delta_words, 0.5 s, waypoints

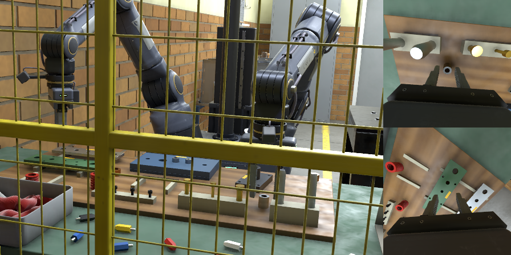R -322 272 1198, 0 100 0, -38 0 92, 44. L 167 331 971, 0 100 0, -97 0 26, 38. Base. Camera 376, 1 20 98, 100 -4 0

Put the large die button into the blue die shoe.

R right 0 L down 4 tipaway 0 close 38 B500500500
